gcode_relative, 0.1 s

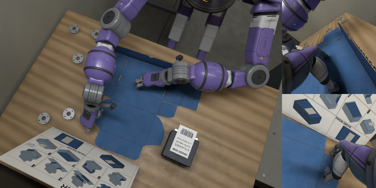R 710 -257 801, -18 4 -98, 96 -22 -19, 27, tips 17 18 107, 16 76 107, 6 44 74, -10 40 66. L 462 -97 815, 2 -2 -100, -28 96 -3, 96, tips 16 10 122, 21 -106 124, 4 -106 125, -12 -107 122. Base. Camera 798 1 1792, -27 -12 -96, -38 93 -1

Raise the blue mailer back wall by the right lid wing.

T1 G91 G1 X-0.9 Y0.2 Z-0.1 A0.0 B0.0 C0.0 S27.4
T2 G91 G1 X0.0 Y0.0 Z0.0 A0.0 B0.0 C0.0 S86.1
